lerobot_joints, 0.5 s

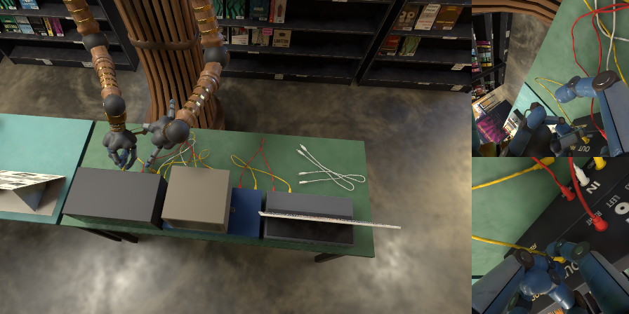R joints -5 5 -24 97 -17 -72 35, 678 -24 931, 57 -4 -82, 82 -6 57, 0, tips 0 17 152, 10 -4 178, 0 -24 111, -10 -4 179. L joints 44 23 -55 91 60 -115 -73, 544 126 1008, -37 -52 -77, 6 81 -58, 26, tips 0 22 162, 146 0 158, 0 -23 163, -145 0 159. Torso joints 588. Base. Camera 1104 538 2061, -41 -6 -91, -9 100 -3
{"right_j1.pos": -5.2, "right_j2.pos": 5.2, "right_j3.pos": -24.2, "right_j4.pos": 96.7, "right_j5.pos": -17.4, "right_j6.pos": -72.5, "right_j7.pos": 35.0, "right_grip.pos": 0, "right_thumb_x.pos": 0.0, "right_thumb_y.pos": 17.0, "right_thumb_z.pos": 152.2, "right_index_x.pos": 10.0, "right_index_y.pos": -4.3, "right_index_z.pos": 178.1, "right_middle_x.pos": -0.1, "right_middle_y.pos": -24.3, "right_middle_z.pos": 111.1, "right_ring_x.pos": -10.0, "right_ring_y.pos": -4.3, "right_ring_z.pos": 178.6, "left_j1.pos": 44.1, "left_j2.pos": 22.8, "left_j3.pos": -54.6, "left_j4.pos": 91.5, "left_j5.pos": 59.8, "left_j6.pos": -115.1, "left_j7.pos": -72.7, "left_grip.pos": 13, "left_thumb_x.pos": 0.0, "left_thumb_y.pos": 22.4, "left_thumb_z.pos": 162.4, "left_index_x.pos": 145.8, "left_index_y.pos": 0.1, "left_index_z.pos": 157.5, "left_middle_x.pos": -0.4, "left_middle_y.pos": -22.7, "left_middle_z.pos": 162.6, "left_ring_x.pos": -144.5, "left_ring_y.pos": -0.3, "left_ring_z.pos": 159.0, "t1.pos": 588.1, "forward.pos": 0.0, "left.pos": 0.0, "turn_left.pos": 0.0}

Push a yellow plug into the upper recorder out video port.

{"right_j1.pos": -5.1, "right_j2.pos": 6.7, "right_j3.pos": -23.9, "right_j4.pos": 95.1, "right_j5.pos": -16.8, "right_j6.pos": -72.0, "right_j7.pos": 34.7, "right_grip.pos": 0, "right_thumb_x.pos": 0.0, "right_thumb_y.pos": 19.4, "right_thumb_z.pos": 149.8, "right_index_x.pos": -5.5, "right_index_y.pos": 0.9, "right_index_z.pos": 168.7, "right_middle_x.pos": -0.1, "right_middle_y.pos": -25.7, "right_middle_z.pos": 113.1, "right_ring_x.pos": 5.6, "right_ring_y.pos": 0.0, "right_ring_z.pos": 169.2, "left_j1.pos": 43.9, "left_j2.pos": 22.9, "left_j3.pos": -54.6, "left_j4.pos": 91.3, "left_j5.pos": 59.8, "left_j6.pos": -115.0, "left_j7.pos": -72.7, "left_grip.pos": 13, "left_thumb_x.pos": 0.0, "left_thumb_y.pos": 22.8, "left_thumb_z.pos": 161.9, "left_index_x.pos": 145.5, "left_index_y.pos": 0.1, "left_index_z.pos": 157.6, "left_middle_x.pos": -0.4, "left_middle_y.pos": -23.0, "left_middle_z.pos": 162.8, "left_ring_x.pos": -146.2, "left_ring_y.pos": -0.3, "left_ring_z.pos": 157.4, "t1.pos": 588.1, "forward.pos": 0.2, "left.pos": -0.1, "turn_left.pos": 0.0}
